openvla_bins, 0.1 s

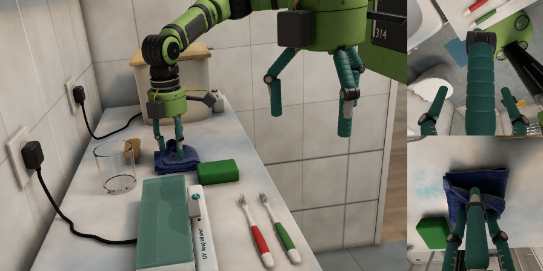R -69 32 862, 9 92 38, -58 -27 77, 38. L 148 -21 459, 9 92 38, -10 -37 92, 102. Camera 1233, -9 -92 -38

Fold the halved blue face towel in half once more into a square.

127 120 126 128 128 128 95 128 128 128 128 128 128 255
